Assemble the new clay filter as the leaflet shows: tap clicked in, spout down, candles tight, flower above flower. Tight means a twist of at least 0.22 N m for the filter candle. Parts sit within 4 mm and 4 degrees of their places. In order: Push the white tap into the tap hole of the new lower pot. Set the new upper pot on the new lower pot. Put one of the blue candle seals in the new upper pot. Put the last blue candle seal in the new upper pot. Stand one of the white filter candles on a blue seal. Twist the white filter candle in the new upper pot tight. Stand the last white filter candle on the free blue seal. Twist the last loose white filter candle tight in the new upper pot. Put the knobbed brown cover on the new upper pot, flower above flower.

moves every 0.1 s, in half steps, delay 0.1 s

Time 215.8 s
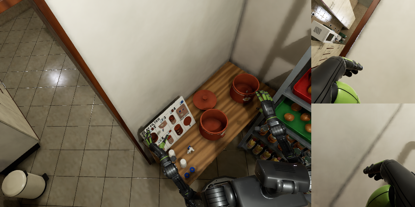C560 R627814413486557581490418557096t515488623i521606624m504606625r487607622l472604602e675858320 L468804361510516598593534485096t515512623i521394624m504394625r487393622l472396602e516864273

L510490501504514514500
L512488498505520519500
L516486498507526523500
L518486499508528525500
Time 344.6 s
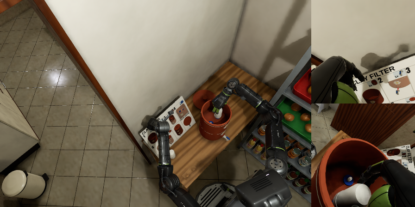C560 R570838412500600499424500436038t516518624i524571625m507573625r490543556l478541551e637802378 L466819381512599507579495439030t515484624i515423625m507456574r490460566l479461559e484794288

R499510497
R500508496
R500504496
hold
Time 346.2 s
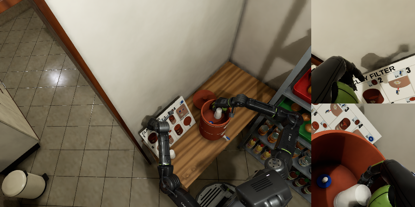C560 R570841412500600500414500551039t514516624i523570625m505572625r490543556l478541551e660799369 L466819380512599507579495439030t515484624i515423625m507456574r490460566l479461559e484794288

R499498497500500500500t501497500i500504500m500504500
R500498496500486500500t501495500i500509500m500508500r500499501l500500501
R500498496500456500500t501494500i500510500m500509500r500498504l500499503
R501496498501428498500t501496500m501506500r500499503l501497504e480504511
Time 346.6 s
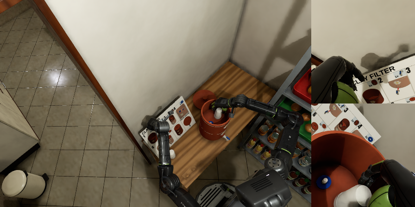C560 R570841412500600500407500538052t515511624i524578625m505579625r490542557l478541552e660799369 L466819380512599507579495439030t515484624i515423625m507456574r490460566l479461559e484794288

R501496498501414498500t501500500r500498506l501498505
R501496498500404500500t500502500r500499504l500499503
R499498497498398499500r500500504l500500502
R499498497500394500500r500500502l500500502
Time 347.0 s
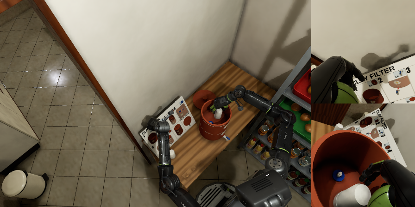C560 R570841412500600500405500469055t515511624i524581625m506581625r490541563l478539556e648802375 L467819380512599507579495439030t515484624i515423625m507456574r490460566l479461559e484794288

R500498496500390500500r500500502
R500496496501390498500r500500502
R500496496501412498500t500511500i500489500m500490500r500499502l501500502
R502496496501456498500t500512500i500488500m500488500
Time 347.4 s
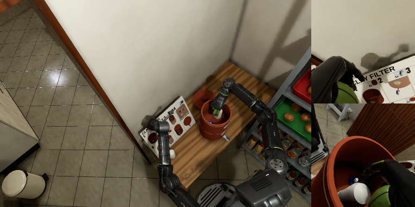C560 R570841413499600499453499412051t515513625i524580625m506580625r490541565l479539558e625802380 L466819381512599507579495439030t515484624i515423625m507456574r490460566l479461559e484794288

R504498495t500504500i500496501m500496501
R504496495501502498500t500504499i499500500m500501500
R502498496501524498500t501511498i499497499m500500499r500500497l500500498e518498499
R500498496501566498500t502516497i499493499m500495498
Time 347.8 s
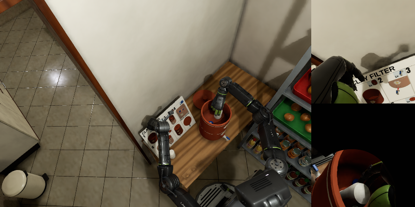C560 R570841413500600500451500413041t514518624i523575625m506574625r490540565l479539559e626802380 L467819381512599507579495439030t515484624i515423625m507456574r490460566l479461559e484794288

R502498496500598500500r500500497l501500497
R501496494502610501500t503518497i499490499m500493499r500500497l501501497
R501496494502610501500i499489498e599488471
R498496495501606503500r500500497l500500498
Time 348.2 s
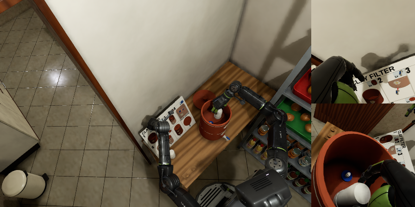C560 R571841413501600500407501462039t513519624i523574626m506572625r491540562l479539556e643803376 L467819381512599507579495439030t515484624i515423625m507456574r490460566l479461559e484794288

R499496493501600503500r500500497l500500498
R499496493501592503500t505518496i499491498l500500498
R496496494501588503500
R496496494501562503500t503508499i500496499m500497499
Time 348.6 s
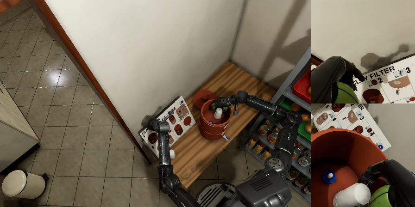C560 R571841413500600500406500534038t513519624i523573625m506572625r491540559l479540553e659799370 L466819381512599507579494439030t515484624i515423625m507456574r490460566l479461559e484794288

Rt500499500i500501500m500501500r500500501l500500501
R496498494500504500500t500498500i500503500m500502500
R496498494500498500500t501496500i500504500m500504500
R498498495500476500500t502493500i500508500m500509500r500500502l500500502
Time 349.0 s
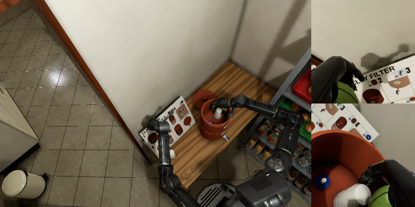C560 R570841412500600500414500551044t512516624i524576625m506574625r491540560l479540554e661798369 L466819380512599507579495439030t515484624i515423625m507456574r490460566l479461559e484794288

R499498497501442498500t503494500i500506500m500509500l501499502
R500498500501420498500t502496500m500505500r500500502l501499503
R500496500500410500500t501500500r500500502
R501496498499402502500l500500502
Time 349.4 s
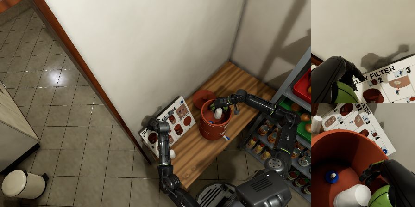C560 R570841412501600500400501499056t514511624i524582625m506582625r491540562l479539557e654801372 L466819380512599507579495439030t515484624i515423625m507456574r490460566l479461559e484794288

R500496496500396500500r499500502l500500502e414514533
R498498495500392500500r499500502
R499496497500392500500
R500498496501392498500t501504500i500496500m500496500r500501502l500500501
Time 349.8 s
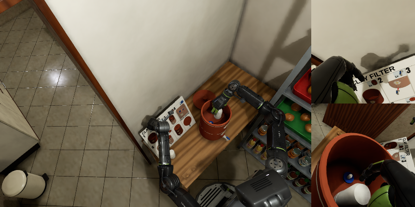C560 R570841412499600499431499428055t514511624i524582625m506582625r490540564l479539559e634803379 L466819381512599507579495439030t515484624i515423625m507456574r490460566l479461559e484794288

R500496496501426498500t501512500i500488500m500488500
Ri500488500m500488500
Rt500504500i500499500m500499500
R504498495503506499500t500508498i499498499m500500499r500500498l500501498
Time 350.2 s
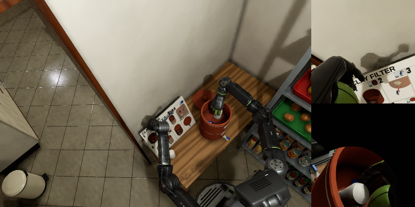C560 R570841412500600499458499409039t515518625i524574626m506571625r490540566l479539559e624802380 L466819381512599507579495439030t515484624i515423625m507456574r490460566l479461559e484794288

R503500497503542499500t502515497i499495499m500497498r500500497l501500497e541504496
R502500496501584498500t502516497i499493499l501500497
R501498494500604500500t503517497i499490499m500493499r500500497l501501497
R501496494500610500500r500500497l501500497
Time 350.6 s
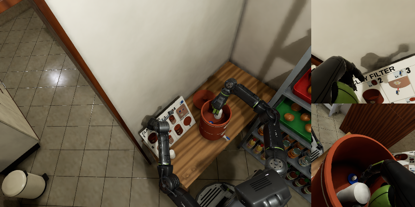C560 R571841413501600500418501442037t513521624i523574625m506572624r490540563l479539556e640803377 L466819381512599507579495439030t515484624i515423625m507456574r490460566l479461559e484794288

R501496494500608500500l500500498e597484467
R499498493501604503500m500494498r500500497l500500498
R499498493501598503500l500500498
R497498492501590503500
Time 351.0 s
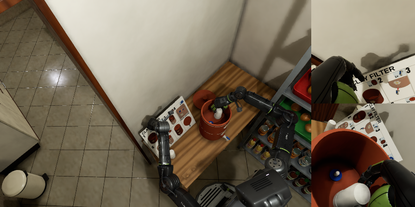C560 R571841413501600500401501516037t512520624i523573626m506572625r490540559l479540553e658799371 L467819380512599507579495439030t515484624i515423625m507456574r490460566l479461559e484794288

R497496492501580503500t504513498i499494499m500495499r500500498l500501499
R497496492499548502500t502505500i500498500m500498500r500501500l500500501
Rt500499500i500501500m500501500r500500501
Rt501497500i500503500m500503500
